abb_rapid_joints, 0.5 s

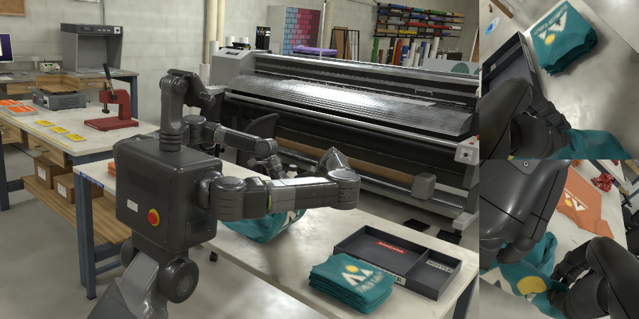R joints 94 34 -93 72 125 -64 -58, 551 -107 148, 0 6 -100, 5 100 6, 5, tips 16 41 124, 22 61 125, 4 61 126, -13 56 122, -28 57 110. L joints 99 13 -96 90 104 -53 -15, 427 -106 149, 0 6 -100, -3 100 6, 0, tips 13 -38 125, 20 -51 126, 4 -51 126, -12 -47 122, -27 -49 110. Torso joints 281. Base. Camera -719 -904 778, 71 63 -31, 67 -74 6
T_ROB_R: MoveAbsJ [94.3,34.1,-92.9,71.8,124.9,-63.9,-57.6], vmax, fine, tool0;
T_ROB_R: g_MoveTo 4.8;
T_ROB_R: Set_thumb [16.2,41.2,123.6];
T_ROB_R: Set_index [21.8,61.0,125.1];
T_ROB_R: Set_middle [4.1,61.0,125.8];
T_ROB_R: Set_ring [-12.8,56.1,121.7];
T_ROB_R: Set_little [-28.0,57.4,109.6];
T_ROB_L: MoveAbsJ [98.8,12.8,-95.7,89.8,104.1,-53.0,-15.1], vmax, fine, tool0;
T_ROB_L: g_MoveTo 0.0;
T_ROB_L: Set_thumb [12.5,-38.2,125.4];
T_ROB_L: Set_index [20.2,-51.1,125.9];
T_ROB_L: Set_middle [4.3,-51.2,126.0];
T_ROB_L: Set_ring [-12.1,-46.8,122.1];
T_ROB_L: Set_little [-27.2,-48.8,109.6];
Set_torso [281.4];
Set_base [0.0,0.0,0.0];

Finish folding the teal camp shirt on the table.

T_ROB_R: MoveAbsJ [87.1,39.7,-90.9,69.3,129.8,-62.2,-68.5], vmax, fine, tool0;
T_ROB_R: g_MoveTo 0.0;
T_ROB_R: Set_thumb [18.9,66.0,111.8];
T_ROB_R: Set_index [20.1,47.6,120.0];
T_ROB_R: Set_middle [4.5,52.0,122.2];
T_ROB_R: Set_ring [-12.7,56.0,121.3];
T_ROB_R: Set_little [-27.9,57.4,109.6];
T_ROB_L: MoveAbsJ [97.1,0.8,-100.4,78.9,102.0,-53.3,-13.3], vmax, fine, tool0;
T_ROB_L: Set_thumb [18.7,-72.1,110.0];
T_ROB_L: Set_index [19.4,-32.4,117.6];
T_ROB_L: Set_middle [4.9,-41.2,121.0];
T_ROB_L: Set_ring [-12.0,-46.5,122.0];
T_ROB_L: Set_little [-27.1,-49.3,109.6];
Set_torso [280.3];
Set_base [0.0,-0.2,0.0];
